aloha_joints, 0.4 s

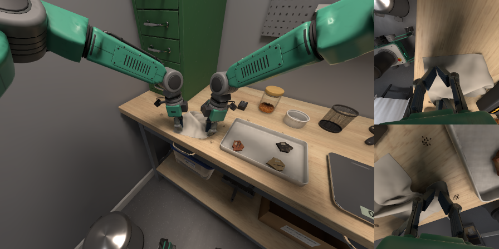R joints 121 -4 34 80 -26 -48 -68, 543 -26 16, -5 13 -99, -95 -31 1, 10. L joints 117 11 43 86 -47 -50 -45, 555 99 17, -1 -14 -99, 100 -4 0, 4. Torso joints 310. Base. Head 8 42. Camera 129 12 420, 74 10 -67, 13 -99 0
[2.050, 0.197, 0.744, 1.501, -0.817, -0.875, -0.779, 0.03, 2.111, -0.071, 0.599, 1.392, -0.455, -0.835, -1.185, 0.09, 0.310, 0.000, 0.000, 0.000, 0.132, 0.724]

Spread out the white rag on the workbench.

[2.048, 0.197, 0.742, 1.500, -0.819, -0.871, -0.780, 0.06, 2.110, -0.072, 0.597, 1.396, -0.456, -0.829, -1.183, 0.06, 0.310, 0.000, 0.000, 0.001, 0.129, 0.722]
